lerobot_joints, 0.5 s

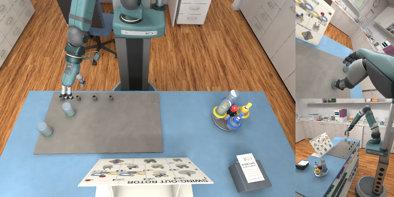R joints 26 25 115 1 0, 562 -230 219, 3 -1 -100, 89 -45 3, 62, tips 15 8 124, 21 85 126, 4 85 125. Torso joints 748. Base. Camera 1039 51 862, -56 5 -83, 2 100 4
{"j1.pos": 26.2, "j2.pos": 25.2, "j3.pos": 115.1, "j4.pos": 1.2, "j5.pos": 0.4, "grip.pos": 64, "thumb_x.pos": 14.7, "thumb_y.pos": 8.3, "thumb_z.pos": 124.0, "index_x.pos": 21.2, "index_y.pos": 84.9, "index_z.pos": 125.6, "middle_x.pos": 4.0, "middle_y.pos": 85.1, "middle_z.pos": 125.4, "t1.pos": 747.7, "forward.pos": 0.0, "left.pos": 0.0, "turn_left.pos": 0.0}

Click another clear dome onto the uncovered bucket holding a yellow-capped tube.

{"j1.pos": 33.9, "j2.pos": 38.5, "j3.pos": 107.5, "j4.pos": -4.9, "j5.pos": 0.0, "grip.pos": 64, "thumb_x.pos": 14.8, "thumb_y.pos": 8.1, "thumb_z.pos": 124.2, "index_x.pos": 21.3, "index_y.pos": 84.8, "index_z.pos": 125.6, "middle_x.pos": 4.0, "middle_y.pos": 85.7, "middle_z.pos": 125.1, "t1.pos": 747.7, "forward.pos": 0.0, "left.pos": 0.0, "turn_left.pos": 0.0}
